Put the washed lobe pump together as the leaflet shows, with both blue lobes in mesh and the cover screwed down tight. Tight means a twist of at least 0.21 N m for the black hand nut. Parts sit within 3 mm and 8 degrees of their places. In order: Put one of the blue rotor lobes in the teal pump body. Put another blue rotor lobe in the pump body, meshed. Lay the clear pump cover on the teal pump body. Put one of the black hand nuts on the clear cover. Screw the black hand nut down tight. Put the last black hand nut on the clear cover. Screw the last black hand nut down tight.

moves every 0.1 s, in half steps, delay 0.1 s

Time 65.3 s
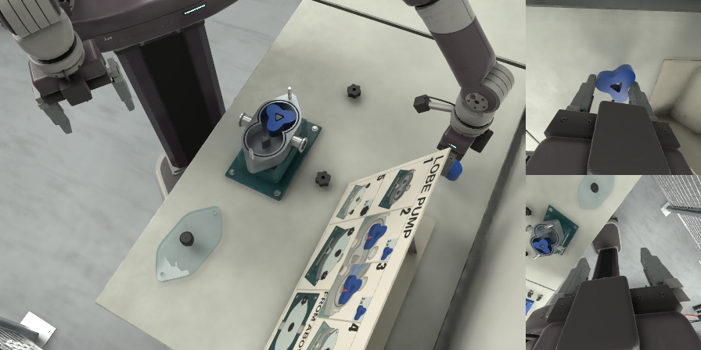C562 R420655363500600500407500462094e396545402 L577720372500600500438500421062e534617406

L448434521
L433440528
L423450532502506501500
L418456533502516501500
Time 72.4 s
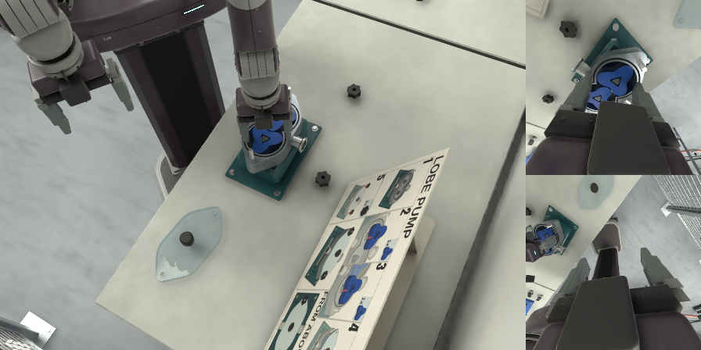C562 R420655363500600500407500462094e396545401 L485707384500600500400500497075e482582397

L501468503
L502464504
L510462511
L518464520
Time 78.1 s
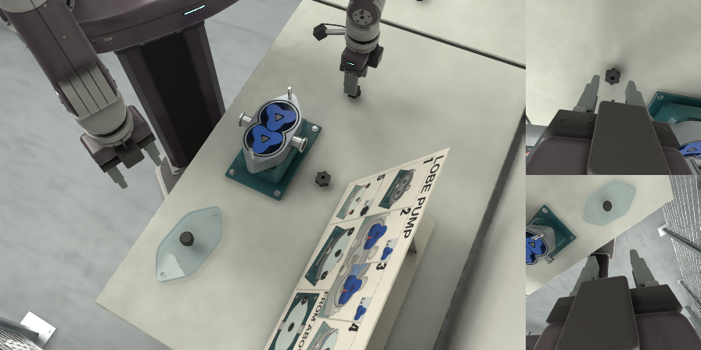C562 R432682349499600501422500437049e413561377 L535724427500600500453500412049e523598433

R533582459497472498500
R531586463497474498500
R526586467498476499500
R521584473498484499500
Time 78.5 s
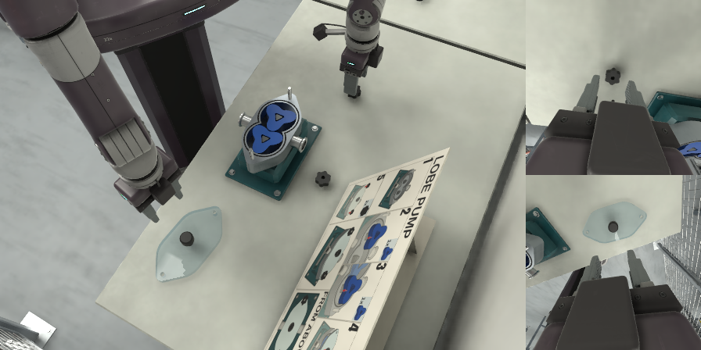C562 R439699340499600501435500424050e422577365 L535724427500600500453500412049e523598433

R514580480497492498500
R509566489
R506550494
R502534497
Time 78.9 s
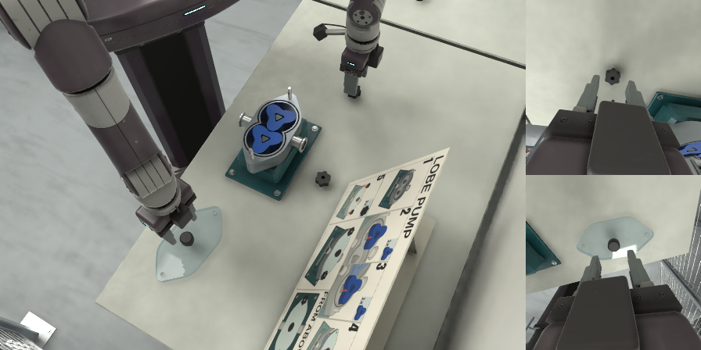C562 R442715336499600500440500420050e427592359 L535724427500600500453500412049e523598433

R498520499
R498508499
hold
hold
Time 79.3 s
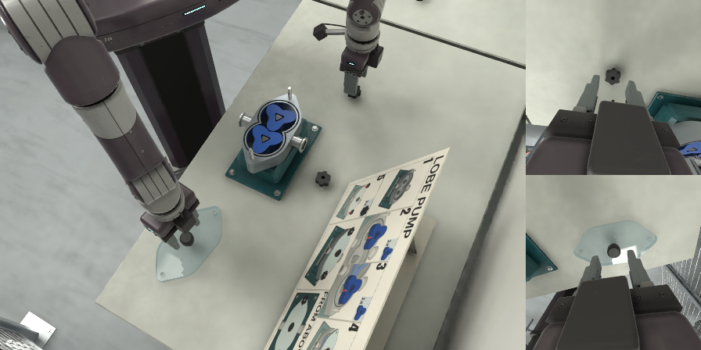C562 R442719336500600500440500420050e428597357 L535724427500600500453500412049e523598433

hold
hold
hold
R495498501
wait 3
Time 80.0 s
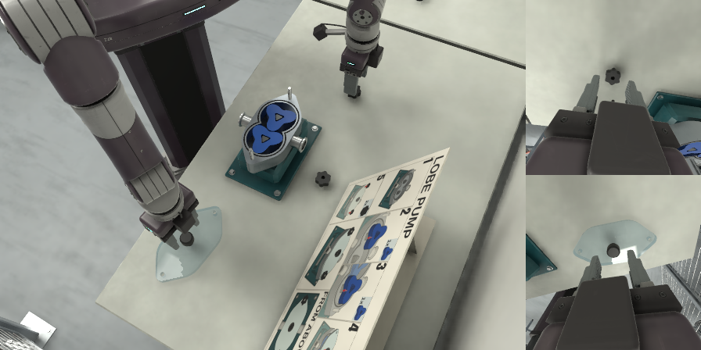C562 R442719336500600499440500420050e428597357 L535724427500600500453500412049e523598433

R499500502
R499504502
R497508501
R497510501
R497510501
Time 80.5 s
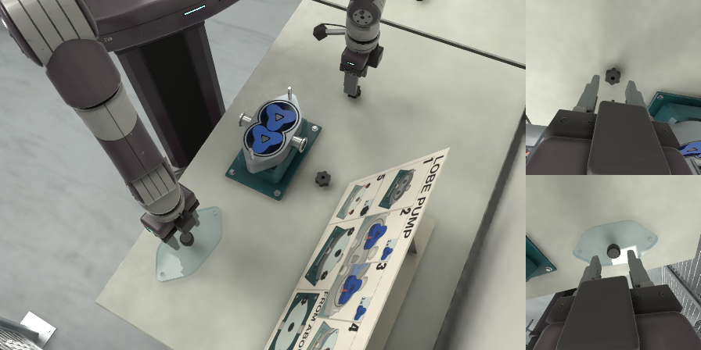C562 R442721336500600500440500420050e428598357 L535724427500600500453500412049e523598433

R497510501
R496510502
R496510502
R499510502
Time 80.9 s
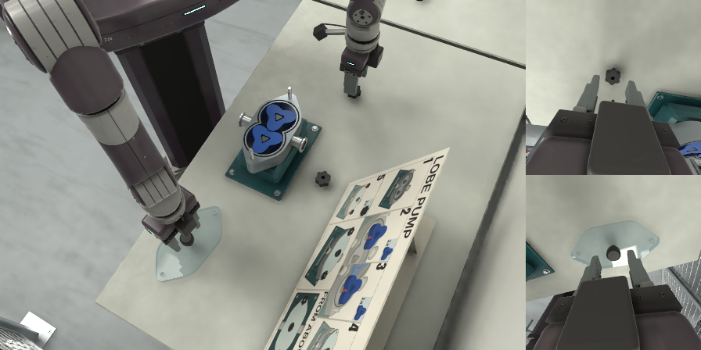C562 R442723336500600500440500420050e428600356 L535724427500600500453500412049e523598433

R498510499
R497510501
R497510501
R499510502
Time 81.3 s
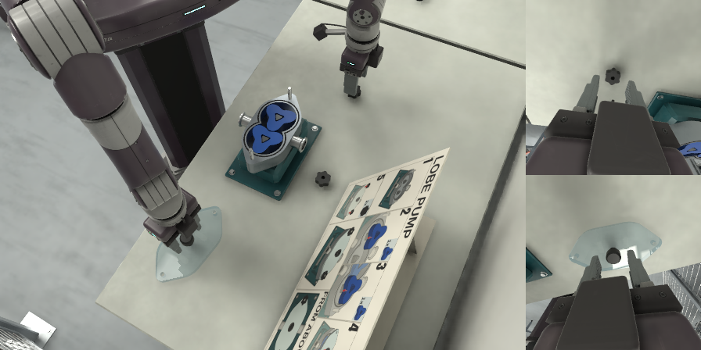C562 R442725336500600500440500420050e428602356 L535724427500600500453500412049e523598433

R499510502
R496510502
R497510501
R497510501
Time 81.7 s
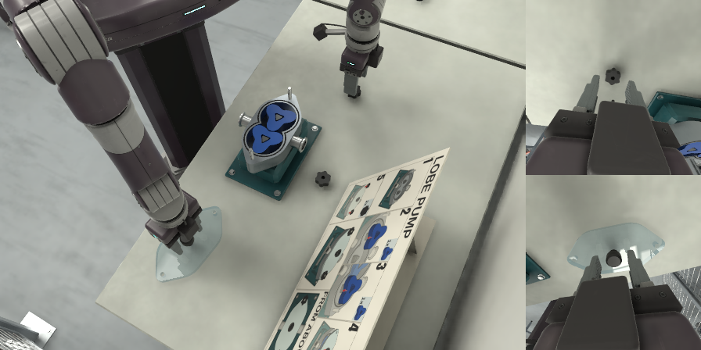C562 R442728336500600500440500420050e429605356 L535724427500600500453500412049e523598433

R497510501
R497510501
R497506501
hold
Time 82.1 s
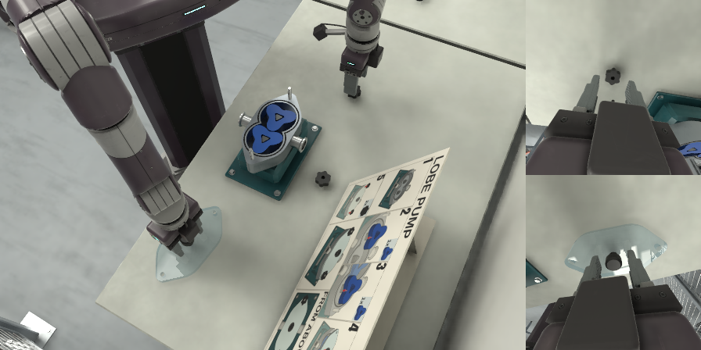C562 R442731336500600500440500420050e429607355 L535724427500600500453500412049e523598433

hold
R499498502500500500460
R499498502500500500460
R497500501500500500465
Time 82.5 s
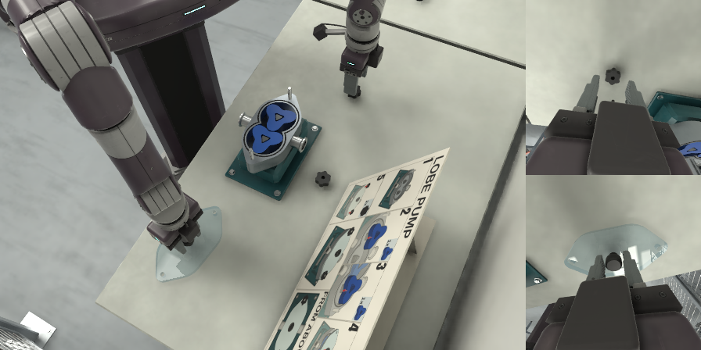C562 R442731336500600500440500420027e429607355 L535724427500600500453500412049e523598433

R497500501
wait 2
R497496501
R499490502
R499480502
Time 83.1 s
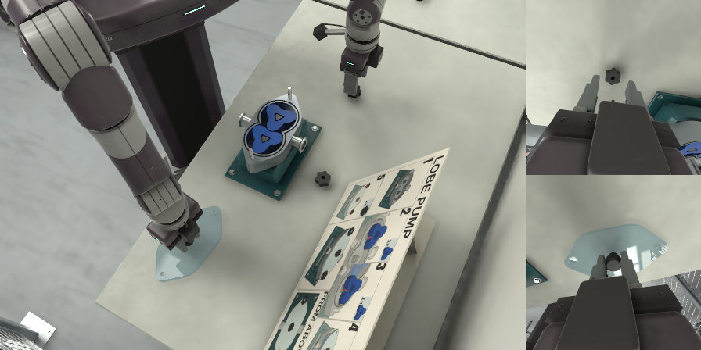C562 R442730336500600500440500420027e429607355 L535724427500600500453500412049e523598433

R499470502
R499460502
R499452502
R499442502
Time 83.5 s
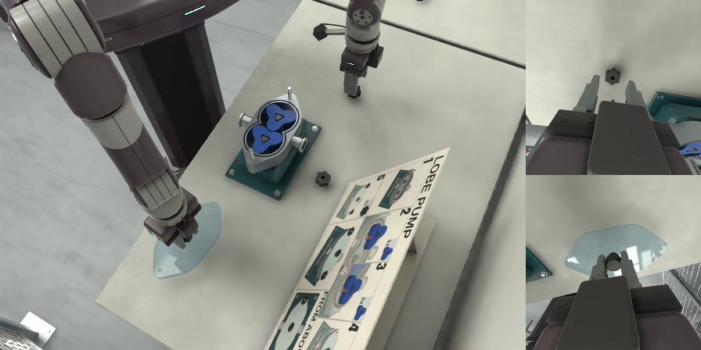C562 R442724336500600499440499420027e429602356 L535724427500600500453500412049e523598433

R499434502
R499424502500498500500
R500416504
R506412510503496499500
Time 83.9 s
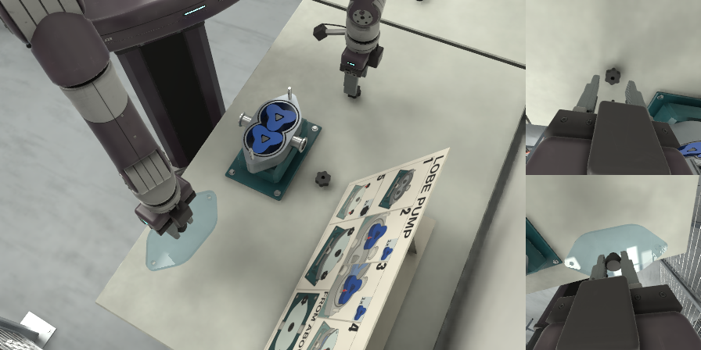C562 R442710336500600499440499420027e427590360 L535724427500600500453500412049e523598433

R511412516503494499500
R522424529500494500500
R534436545500494500500
R546456560
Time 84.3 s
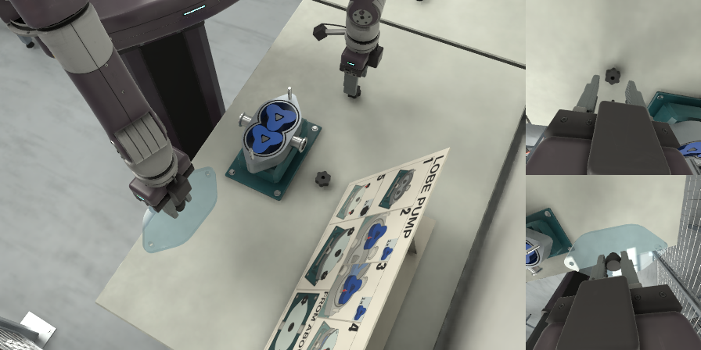C562 R446693341500600499444500417027e424576367 L535724427500600500453500412049e523598433

R554472566500494500500
R557486573500494500500
R556494575503494499500
R557498573503494499500
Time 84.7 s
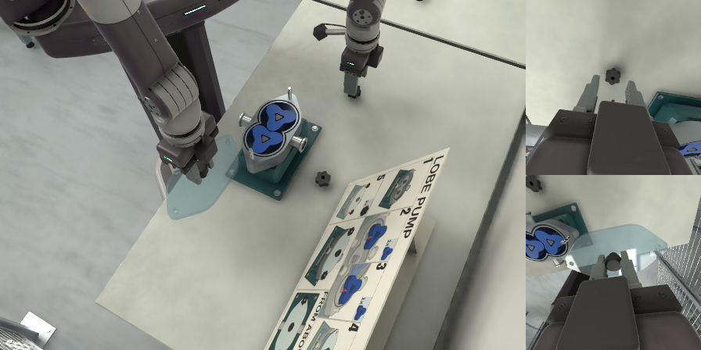C562 R457688355499600499447499415027e430571378 L535724427500600500453500412049e523598433

R556498570501494498500
R556498570501494498500
R555496572501494498500
R555498572
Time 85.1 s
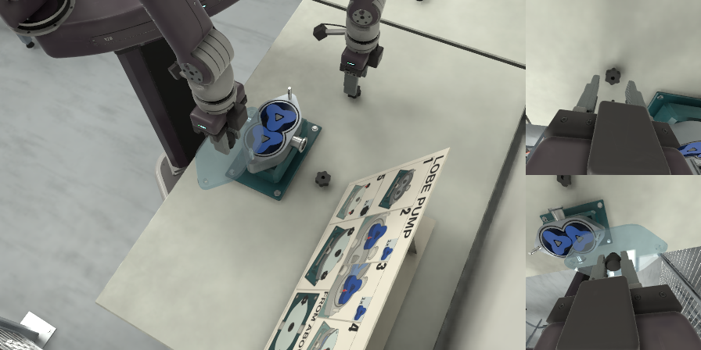C562 R469688370499600500451500413027e437571387 L535724427500600500453500412049e523598433

R555498569501498498500
R550500562
R542502555
R535506546
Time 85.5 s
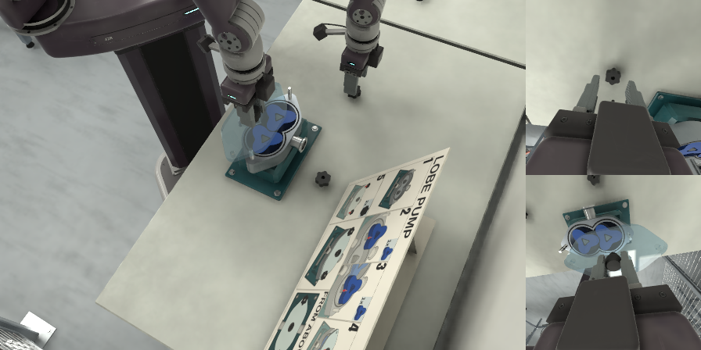C562 R480688383500600500452500412027e443573396 L535724427500600500453500412049e523598432

R529510538
R518516525
R506520513
R500518504
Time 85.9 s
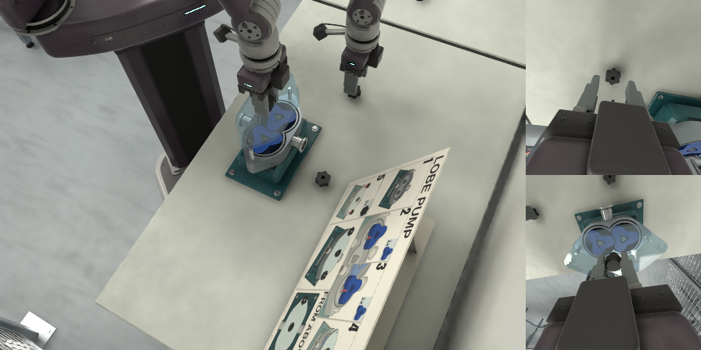C562 R486691390500600500452500412027e447576401 L535724427500600499453499412049e523598432

R497510501
hold
hold
hold
R499502502
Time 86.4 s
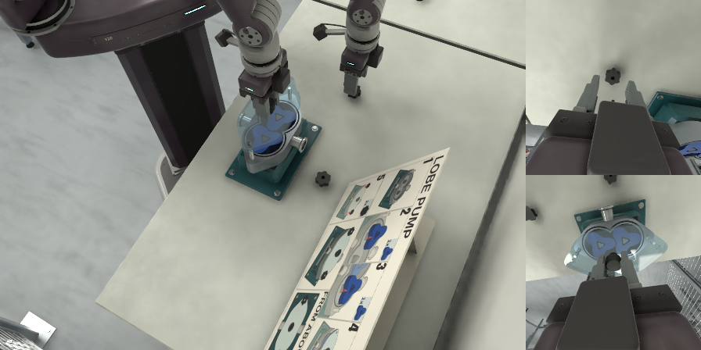C562 R486694390500600500452500412027e449578401 L535724427500600500453500412049e523598432

R499506502
R499508502
R499506502
R499504502
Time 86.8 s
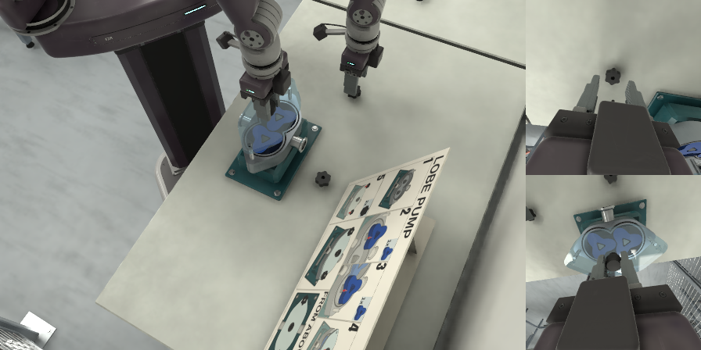C562 R486695390500600500452500412027e450579400 L535724427500600500453499412049e523598432

hold
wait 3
R497498501
R498500499
R497502501
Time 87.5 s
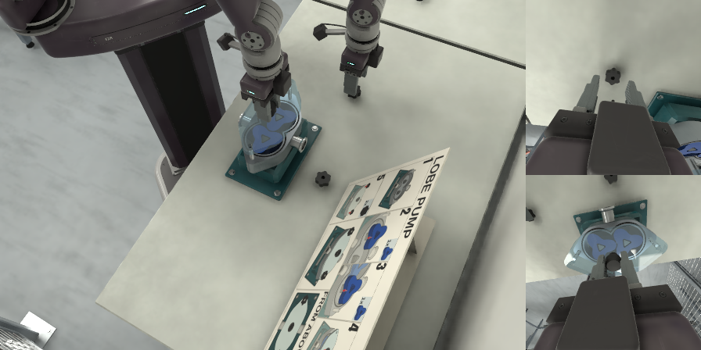C562 R487696390500600500452500412027e450580400 L535724427500600500453499412049e523598432

R497504501
R497506501
R497508501
R497508501
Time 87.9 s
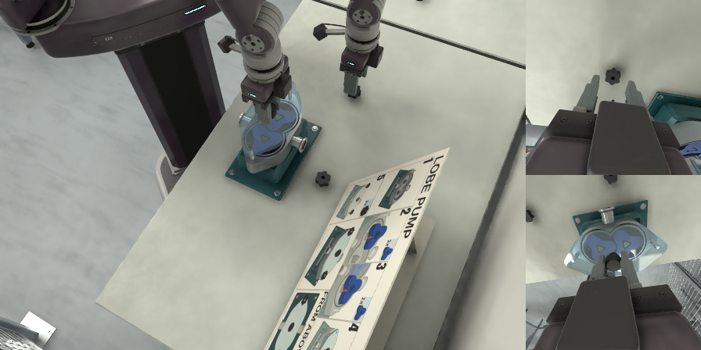C562 R487698390500600500452500412027e451581400 L535724427500600500453499412049e523598432

R497508501
R497508501
R496508502
R496508502
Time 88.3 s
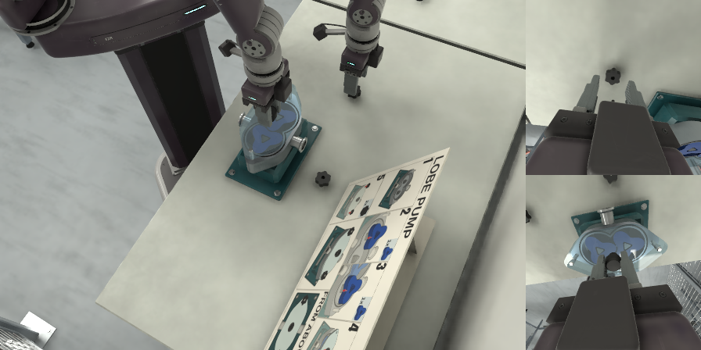C562 R487700390500600500452500412027e452583400 L535724427500600500453499412049e523598432

R497508501
R497510501
R497510501
R497508501
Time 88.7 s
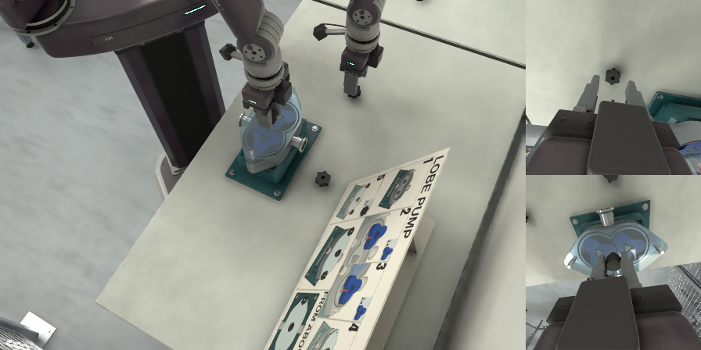C562 R487703390500600500452500412027e452585399 L535724427500600500453499412049e523598432

R496506502
R496506502
R497504501
R497502501
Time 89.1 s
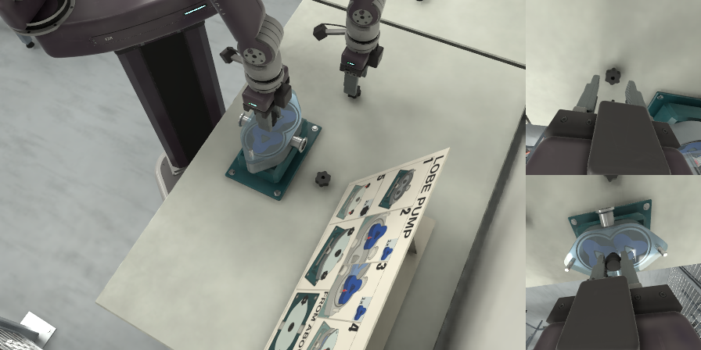C562 R486705390500600500452500412027e453587399 L535724427500600500453499412049e523598432

R499502502
hold
R499502502
R497502501
